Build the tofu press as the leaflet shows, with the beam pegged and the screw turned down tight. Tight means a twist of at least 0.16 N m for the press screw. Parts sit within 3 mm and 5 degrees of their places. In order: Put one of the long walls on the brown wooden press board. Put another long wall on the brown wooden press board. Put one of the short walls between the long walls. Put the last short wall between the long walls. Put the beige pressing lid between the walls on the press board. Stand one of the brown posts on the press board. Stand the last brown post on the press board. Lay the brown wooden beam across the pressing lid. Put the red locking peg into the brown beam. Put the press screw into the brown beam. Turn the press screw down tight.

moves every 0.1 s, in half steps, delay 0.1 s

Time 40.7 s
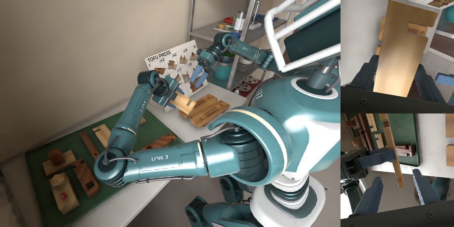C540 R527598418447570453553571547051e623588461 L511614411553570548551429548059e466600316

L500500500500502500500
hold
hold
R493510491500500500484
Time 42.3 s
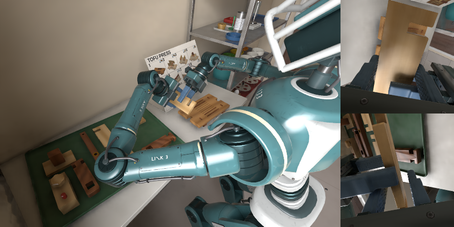C540 R514614405447570453553571547035e611595458 L512614411554570547552429547059e466600317

R500500500500500500466
hold
hold
hold
hold
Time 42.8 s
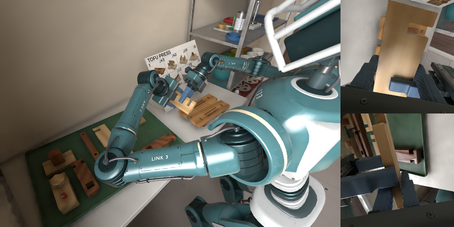C540 R514614405447570453553571547012e611595458 L512614411554570547552429547059e467600317

hold
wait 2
L500498500500500500523
hold
L500500500
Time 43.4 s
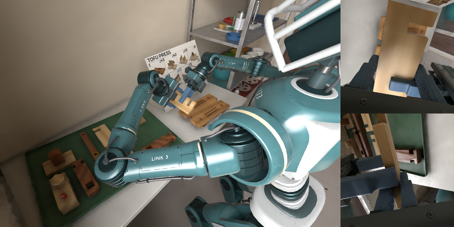C540 R514614405447570453553571547011e611595458 L512614411554570547552429547065e466600317

hold
R500500500
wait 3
L493490495
L486480488
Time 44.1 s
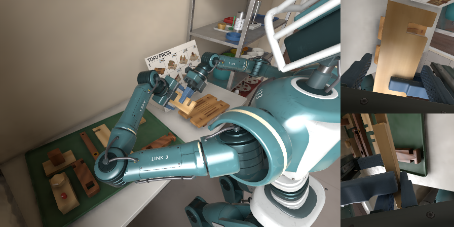C540 R514614405447570453553571547011e611595458 L512614412554570547552429547082e466600317

R501500503500502500500 L474472480499500502500
R504502506499506497500 L469472476
R506504511499512493500 L464478478497500503500
R510506517500518489500 L459490483495500507500
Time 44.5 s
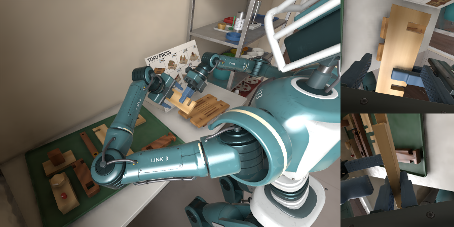C540 R514615406447571454554571545011e612595458 L507609408553571547552429548082e466597313

R512508522499524487500 L456502486492500508500
R514510528498528484500 L453514487492500510500
R516512530500532480500 L451522488491500511500
R515512532500534480500 L449526487490502513500
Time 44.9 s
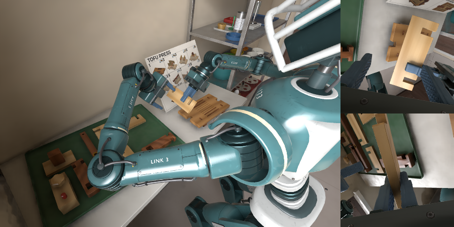C540 R517616411447576462568565535011e614593459 L498609404549575543556434551082e465595311

R515512532500534480500 L447528487488502512500
R519514532498532480500 L447528487488500512500
R519514532498532480500 L446528488490500513500
R519514532500534480500 L448528489490500513500
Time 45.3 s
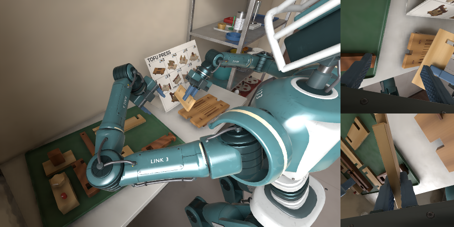C540 R521620419452584475584552513011e616588460 L485615401542584536562445556082e465594310

R519514532500534480500 L448528489488500512500
R519512532498534480500 L446526488488502512500
R521512533498534480500 L446526490490502513500
R520514530500534480500 L447526493490500513500
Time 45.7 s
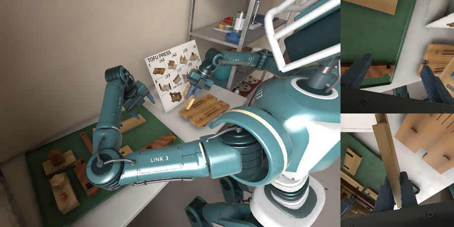C540 R525623426460591486592539489011e616586460 L473621398534590528567456559082e465594312

R520514530500534480500 L447526491490500513500
R520514530500532480500 L448526489490500513500
R519512532498532480500 L448526489490500513500
R521512533498534480500 L448524489490502513500
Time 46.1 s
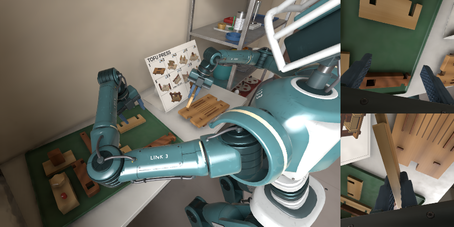C540 R529625432470595493591527469011e615584460 L464626396527594522571465562082e465593313

R520512530500534480500 L446524488488502512500
R520510530500534480500 L446524488488500512500
R520510530500534480500 L446524488490500513500
R523512529500532480500 L446524488490500513500
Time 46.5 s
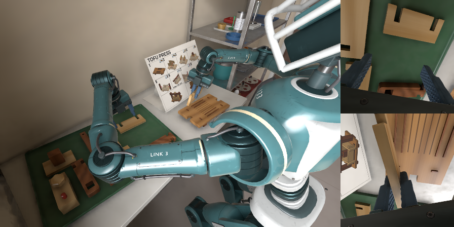C540 R533628438483599498583513446011e614583460 L452631394518597514574477563082e465593316

R520514524499530482500 L446526488490500513500
R518518520498526484500 L446528488490502513500
R514526514498518488500 L444526488490502513500
R509534510500510494500 L447526487490500513500
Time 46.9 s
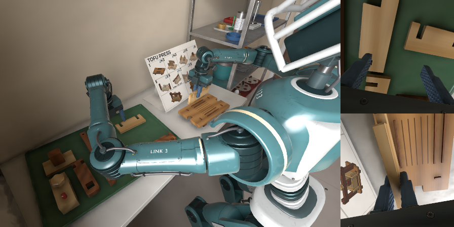C540 R538631444496600500570502429011e612582460 L441637391509599507576488564082e465593319

R502532505501504498500 L456520490491500511500
R502526501 L466514492494500510500
R501514498500500500500 L481508494
L494504498499500502500
